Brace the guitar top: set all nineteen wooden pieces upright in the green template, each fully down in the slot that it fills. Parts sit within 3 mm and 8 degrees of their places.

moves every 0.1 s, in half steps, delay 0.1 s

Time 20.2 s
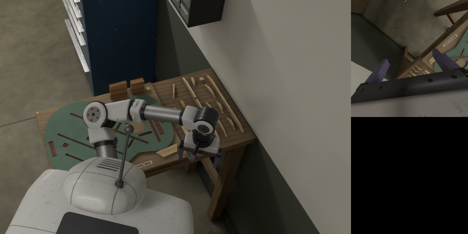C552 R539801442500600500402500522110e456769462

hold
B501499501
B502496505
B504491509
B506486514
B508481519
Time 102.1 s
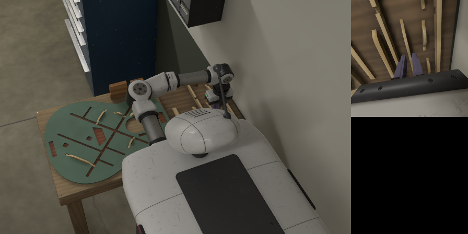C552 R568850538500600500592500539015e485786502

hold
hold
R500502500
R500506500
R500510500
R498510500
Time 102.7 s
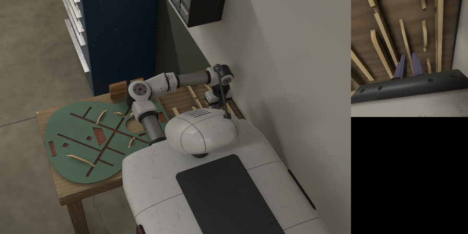C552 R568851538500600500592500539015e485787502

R498510500
R500510500
R500510500
R500512500
R500512500
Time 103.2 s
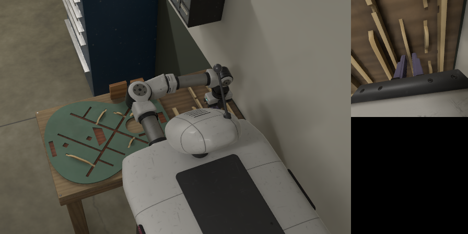C552 R568854538500600500592500539015e485788502

R500510502
R500508502
hold
hold
R500498500500500500485
hold
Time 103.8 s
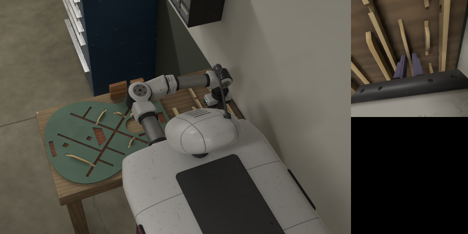C552 R568855538500600500592500539015e485789502

hold
hold
hold
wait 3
R500494498
R500484498
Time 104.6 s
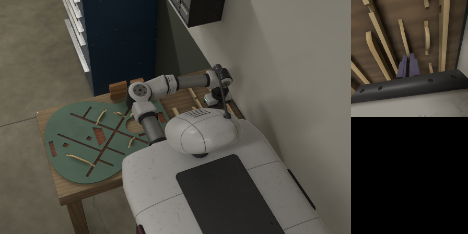C552 R568855538500600500592500539006e485789502

R500470500
R498460502
R494448500
R484442495498498500500
R459454486498494500500
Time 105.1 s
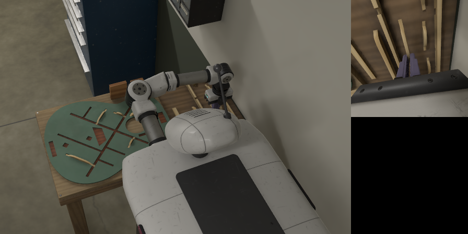C552 R566843538500600500592500540006e484783500

R431472477500490500500
R415488470500486500500e426498449
R411498468500486500500
R411500470498486500500
R409500470498486500500
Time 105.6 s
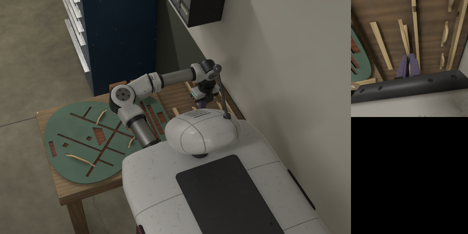C552 R547839531500600501587500549006e465781486

R409500470500486500500
R409500470500486500500
R409500470498486502500
R409502470498486502500
R409502470500486500500e453512422
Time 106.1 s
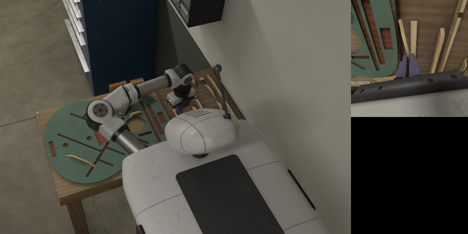C552 R522839524500600500580500560006e449781466

R409502470500486500500e455514420
R411502470500486500500e463510420
R411502470500486502500e469510421
R409500470500486502500e475510419
R409498470498486500500
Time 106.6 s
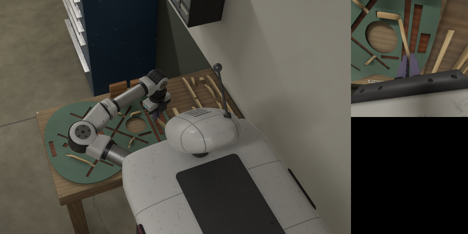C552 R498840516500600501571500570006e439785444

R409498470498486500500
R409498470500486500500
R409500470500486500500
R409500470500486502500
R411500470500486502500
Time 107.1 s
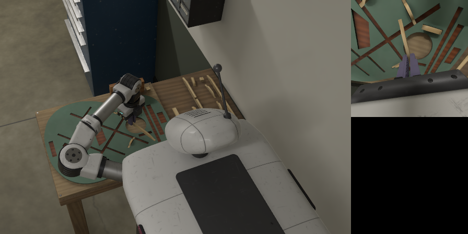C552 R473839508500600500562500579006e436787424

R411500470500486500500
R411500470500486500500
R411500468500486500500e502514454
R409500468500486502500
R409500470500486502500
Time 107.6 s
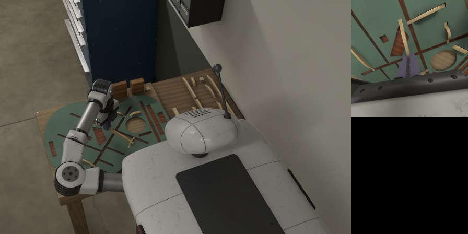C552 R449839501501600500551499586006e436790410

R411500472498486502500
R415500472500486500500
R423504475500488500500
R437510477500490500500
R459522486500494502500
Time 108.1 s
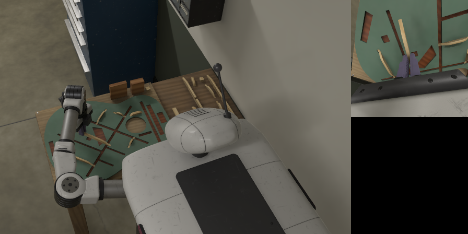C552 R425840493501600500539500592006e437791404

R478530493500496502500
R492528498
R498520500
R500512500
R500506500
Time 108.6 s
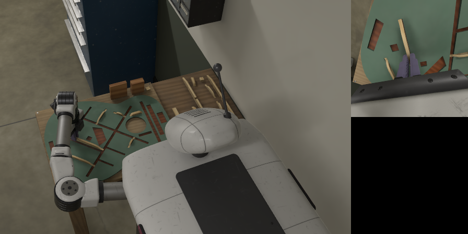C552 R422846492500600500537500593006e437794403

R500504500
R500506500
R500506500
R500504500
R500502500
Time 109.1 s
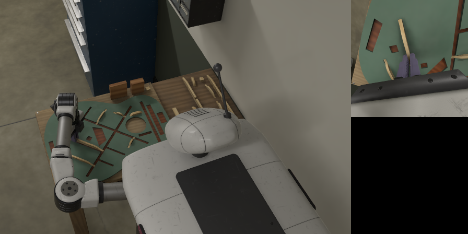C552 R422848492500600500537500593006e437795403

hold
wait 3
R500502500
hold
R500502500
R500502500
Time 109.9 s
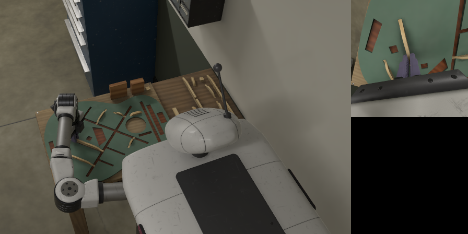C552 R422848492500600500537500593006e437795403

R500504500
hold
R500502500
R500502500
R500504500
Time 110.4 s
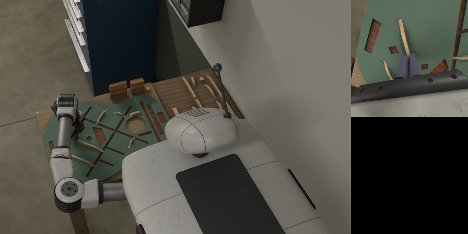C552 R422849492500600500537500593006e437795403

hold
R500504502
hold
R500504500
R500504500
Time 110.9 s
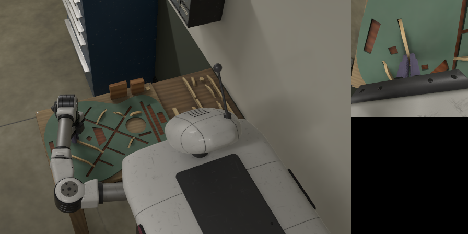C552 R422850492500600500538500593006e436795403

R500504500
R500506500
R500500500
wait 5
R500500500500500500514
R500500500500500500508
hold
hold
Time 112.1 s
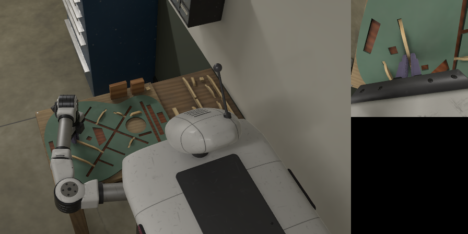C552 R422850492500600500538500593020e437795403

hold
hold
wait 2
R500492500
R500482500
R502470502
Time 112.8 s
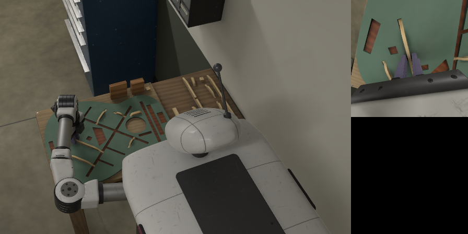C552 R422849492500600500538500593014e437795403

R508462502
R530464507500504500500
R552474512500508500500
R573488517500510498500
R587496520500512498500
